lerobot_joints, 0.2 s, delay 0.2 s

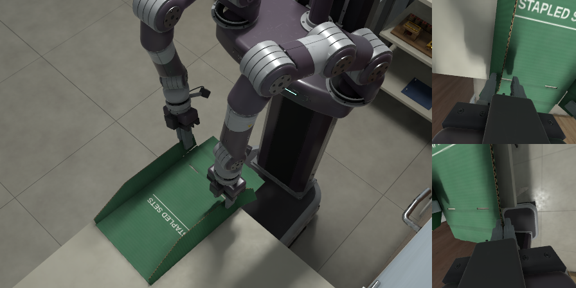R joints 2 47 35 113 -42 -31 39, 331 -123 892, 14 34 -93, -1 -94 -35, 7. L joints -18 56 12 106 -1 7 13, 400 77 907, 0 0 -100, -9 -100 0, 34. Torso joints 854. Base. Camera 964 441 2192, -44 -32 -84, -65 76 5
{"right_j1.pos": 2.2, "right_j2.pos": 47.4, "right_j3.pos": 35.2, "right_j4.pos": 113.5, "right_j5.pos": -41.8, "right_j6.pos": -31.2, "right_j7.pos": 38.9, "right_grip.pos": 7, "left_j1.pos": -18.2, "left_j2.pos": 55.6, "left_j3.pos": 11.7, "left_j4.pos": 106.1, "left_j5.pos": -0.6, "left_j6.pos": 6.8, "left_j7.pos": 13.4, "left_grip.pos": 36, "t1.pos": 853.7, "forward.pos": 0.0, "left.pos": 0.0, "turn_left.pos": 0.0}

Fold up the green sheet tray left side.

{"right_j1.pos": 2.0, "right_j2.pos": 47.5, "right_j3.pos": 35.2, "right_j4.pos": 113.4, "right_j5.pos": -41.6, "right_j6.pos": -30.9, "right_j7.pos": 38.9, "right_grip.pos": 4, "left_j1.pos": -14.4, "left_j2.pos": 54.2, "left_j3.pos": 12.2, "left_j4.pos": 107.5, "left_j5.pos": -0.1, "left_j6.pos": 6.3, "left_j7.pos": 9.1, "left_grip.pos": 36, "t1.pos": 853.7, "forward.pos": 0.0, "left.pos": 0.1, "turn_left.pos": 0.0}
